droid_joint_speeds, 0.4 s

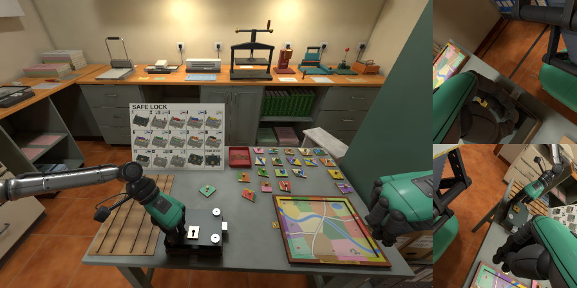R joints 7 55 17 129 105 -105 -48, 297 -260 1082, 0 0 -100, -2 100 0, 0, tips 15 60 118, 23 46 124, 5 41 121, -10 42 58, -22 41 52. L joints 75 62 -99 106 114 -57 -82, 357 171 876, 0 0 -100, 34 94 0, 7, tips 12 -36 124, 24 -60 125, 6 -56 124, -10 -40 64, -21 -39 58. Torso joints 326. Base. Head 6 34. Camera 111 10 1398, 80 9 -60, 11 -99 -1

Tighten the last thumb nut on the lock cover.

[0.00, 0.00, 0.01, 0.01, 0.00, 0.00, 0.00, 1.00, -0.001, 0.005, -0.004, 0.000, -0.004, -0.002, 0.000, -0.001, -0.002, 0.002, 0.000, 0.003, 0.002, 0.000, 0.003, 0.00, -0.05, 0.02, -0.04, 0.02, -0.11, -0.13, 1.00, 0.001, -0.015, -0.008, -0.003, 0.008, -0.002, 0.000, 0.007, -0.003, 0.000, 0.000, -0.010, 0.001, -0.001, -0.004, 0.000, 0.000, 0.000, 0.000, 0.00, 0.00]
